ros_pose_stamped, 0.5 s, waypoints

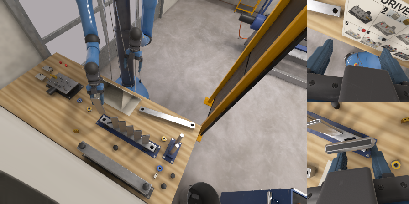R 684 -95 1041, 51 7 -86, 5 -100 -4, 47. L 452 115 1134, 36 -10 -93, -29 -96 -1, 94. Base. Camera 1206 179 1884, -54 8 -84, 2 100 9
right_pose: {position: {x: 0.6840, y: -0.0954, z: 1.0411}, orientation: {x: -0.964, y: -0.020, z: -0.265, w: 0.028}}
right_gripper: {position: 0.0470}
left_pose: {position: {x: 0.4523, y: 0.1151, z: 1.1341}, orientation: {x: 0.971, y: -0.145, z: 0.190, w: 0.021}}
left_gripper: {position: 0.0940}
base: {forward: 0.0000, left: 0.0000, turn_left: 0.000}

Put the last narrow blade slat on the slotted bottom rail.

right_pose: {position: {x: 0.7237, y: -0.0433, z: 0.9951}, orientation: {x: -0.960, y: -0.045, z: -0.275, w: 0.014}}
right_gripper: {position: 0.0340}
left_pose: {position: {x: 0.4522, y: 0.1151, z: 1.1341}, orientation: {x: 0.971, y: -0.145, z: 0.190, w: 0.021}}
base: {forward: 0.0000, left: 0.0002, turn_left: 0.000}
